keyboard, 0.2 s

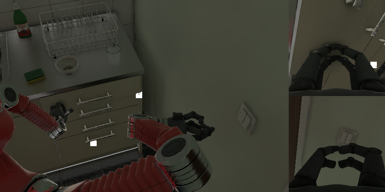R 219 833 632, 99 14 6, -11 34 93, 0, tips 0 0 147, 18 11 109, -18 11 108, -18 -11 108. L -458 1313 1139, -17 37 91, 48 84 -25, 0, tips 18 4 145, 18 -5 145, -18 -5 146, -18 4 146. Camera 1329, 0 73 68, 100 0 0

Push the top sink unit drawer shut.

L> a2 w9
